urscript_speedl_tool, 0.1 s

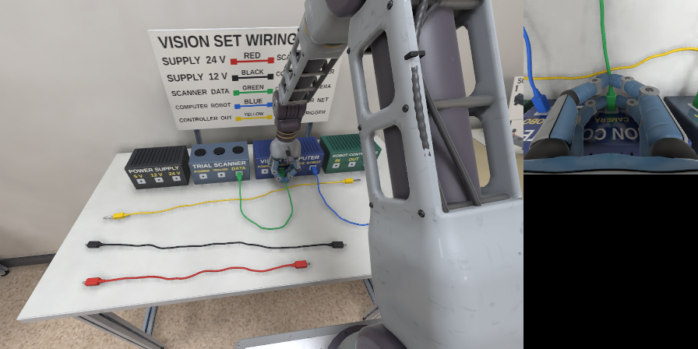R 73 505 535, 0 100 -5, -99 0 -11, 0, tips 19 -7 147, 18 4 145, -18 13 146, -18 -12 146. Base. Head -7 43. Camera 1392, 0 68 73, 100 0 0

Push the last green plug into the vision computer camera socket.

speedl(in_tool([0.000, 0.000, 0.000, 0.00, 0.00, 0.00]), a=5)
rq_move(212)
set_thumb([-0.001, -0.088, 0.019])
set_index([0.000, 0.099, 0.017])
set_middle([0.000, 0.091, 0.020])
set_ring([0.000, -0.093, 0.021])
set_base([0.000, 0.000, 0.00])
set_head([0.00, 0.00])
